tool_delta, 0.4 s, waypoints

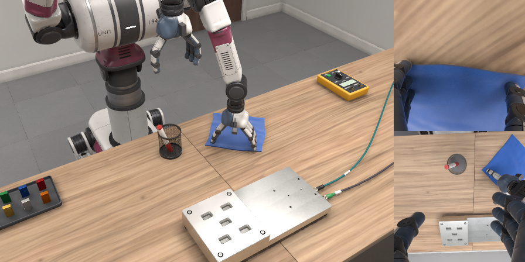R -66 533 983, 0 100 0, 84 -1 54, 97, tips 0 -60 145, 23 54 146, 0 55 147, -23 54 147. L 125 901 1063, 1 100 0, -98 1 17, 126, tips 0 75 145, 23 -74 146, 0 -74 146, -23 -74 146. Camera 920, -1 62 78, 100 1 0

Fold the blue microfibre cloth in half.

R488472549501500491479t500512500i500489500m500489500r500489500 L500500502501500500499t500499500m500500500r500500500
